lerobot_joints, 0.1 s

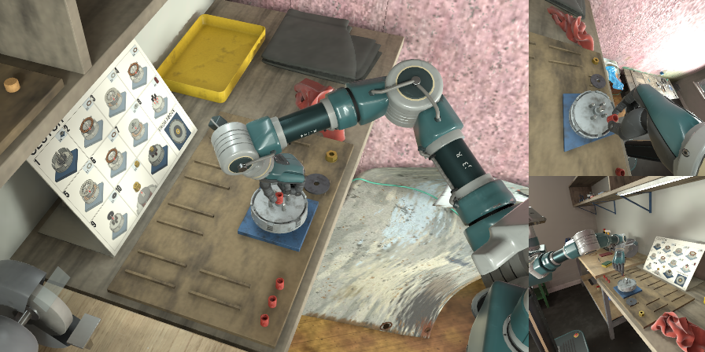R joints 120 40 -126 87 -76 113 -16, 509 -292 132, -1 0 -100, -61 -79 0, 4, tips 15 32 124, 16 58 126, 6 44 67, -10 41 60, -22 40 54. Torso joints 624. Base. Camera 246 503 1084, 24 -64 -73, -94 -35 0
{"j1.pos": 120.4, "j2.pos": 40.4, "j3.pos": -125.5, "j4.pos": 87.4, "j5.pos": -75.7, "j6.pos": 113.5, "j7.pos": -16.1, "grip.pos": 5, "thumb_x.pos": 15.0, "thumb_y.pos": 31.8, "thumb_z.pos": 124.4, "index_x.pos": 15.7, "index_y.pos": 58.4, "index_z.pos": 125.9, "middle_x.pos": 6.5, "middle_y.pos": 44.0, "middle_z.pos": 66.7, "ring_x.pos": -9.8, "ring_y.pos": 41.0, "ring_z.pos": 59.5, "little_x.pos": -21.6, "little_y.pos": 40.2, "little_z.pos": 53.7, "t1.pos": 624.0, "forward.pos": 0.0, "left.pos": 0.0, "turn_left.pos": 0.0}

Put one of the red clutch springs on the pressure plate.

{"j1.pos": 121.3, "j2.pos": 40.6, "j3.pos": -126.1, "j4.pos": 79.9, "j5.pos": -78.7, "j6.pos": 115.7, "j7.pos": -23.5, "grip.pos": 0, "thumb_x.pos": 15.2, "thumb_y.pos": 38.4, "thumb_z.pos": 122.7, "index_x.pos": 16.7, "index_y.pos": 51.6, "index_z.pos": 123.9, "middle_x.pos": 6.4, "middle_y.pos": 43.9, "middle_z.pos": 66.4, "ring_x.pos": -9.9, "ring_y.pos": 41.1, "ring_z.pos": 59.4, "little_x.pos": -21.3, "little_y.pos": 40.3, "little_z.pos": 53.6, "t1.pos": 624.0, "forward.pos": 0.1, "left.pos": 0.1, "turn_left.pos": 0.0}
